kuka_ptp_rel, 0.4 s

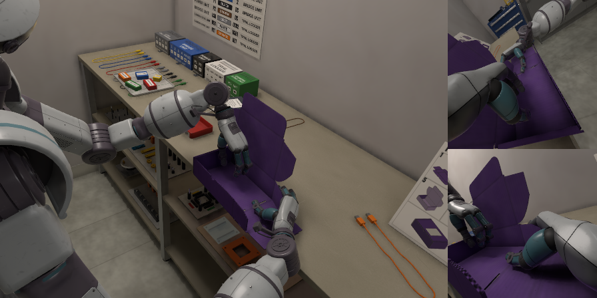R joints 37 31 -19 91 105 -32 -20, 756 -131 862, 17 87 -46, 90 5 43, 57, tips 46 26 152, 29 105 155, 6 103 155. L joints 63 17 -27 90 62 -94 -46, 729 35 908, 0 1 -100, -9 100 1, 50, tips 21 -23 153, 30 -93 154, 6 -94 154. Torso joints 480. Base. Camera 68 -759 1697, 51 65 -57, 81 -58 6

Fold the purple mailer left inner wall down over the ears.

R: PTP_REL {A1 0.13, A2 -0.10, A3 -0.03, A4 -0.27, A5 0.03, A6 -0.09, A7 -0.08}
R: GRIP(71.1)
L: PTP_REL {A1 -1.93, A2 -0.06, A3 -0.81, A4 -2.34, A5 -0.95, A6 3.04, A7 -2.76}
